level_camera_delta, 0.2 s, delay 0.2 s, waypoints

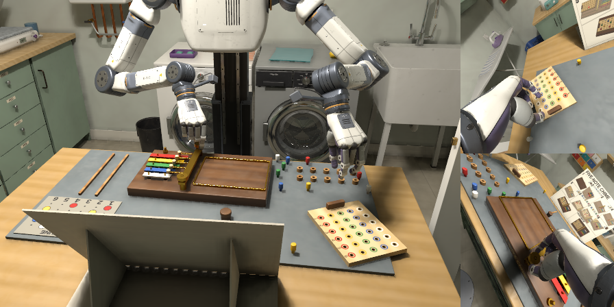R -110 556 1092, 0 100 -1, 37 0 -93, 16, tips 14 26 125, 15 69 126, 6 45 69, -10 42 61, -22 41 56. L 259 502 832, 0 100 1, -30 0 95, 12, tips 11 -26 124, 21 -72 125, 6 -34 78, -12 -67 121, -18 -33 68. Base. Camera 1490, -1 48 88, 100 2 0

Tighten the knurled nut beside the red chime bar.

R500499500500500500494t483506500i516495500m500500499r500500499l501500499 L500500500499501500499t500500500i500500500m500500501r500500499l500500500 B500500500
